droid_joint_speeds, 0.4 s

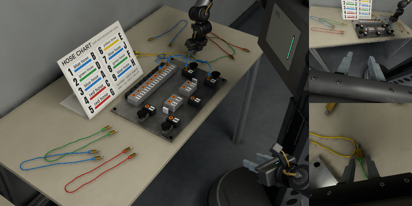R joints 70 79 -120 114 -48 -41 10, 294 -568 22, 11 -32 -94, -95 -32 0, 28. L joints 128 101 -122 111 -57 44 -133, 385 436 329, 30 -81 -50, -94 -34 0, 40. Torso joints 871. Base. Camera 825 1119 1232, -14 -73 -67, -98 18 1

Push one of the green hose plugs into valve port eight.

[-0.02, 0.00, 0.00, -0.07, 0.06, 0.04, -0.07, 0.75, 0.00, 0.00, 0.00, 0.00, 0.00, 0.00, 0.00, 0.63, 0.000, 0.000, 0.000, 0.000]
